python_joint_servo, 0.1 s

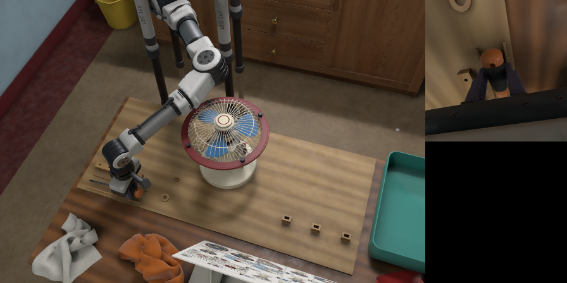R joints -40 94 102 85 -98 -76 -122, 815 -23 40, -1 -6 -100, 98 -18 0, 32. Torso joints 685. Base. Camera 1413 461 1297, -54 -17 -83, -19 98 -8
arm.servo_j([-0.706, 1.643, 1.787, 1.477, -1.718, -1.327, -2.133])
arm.gripper.move(0.032)
torso.move(0.685)
base.move(0.000, 0.000, 0.000)

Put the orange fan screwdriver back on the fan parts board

arm.servo_j([-0.682, 1.649, 1.818, 1.474, -1.680, -1.337, -2.161])
arm.gripper.move(0.000)
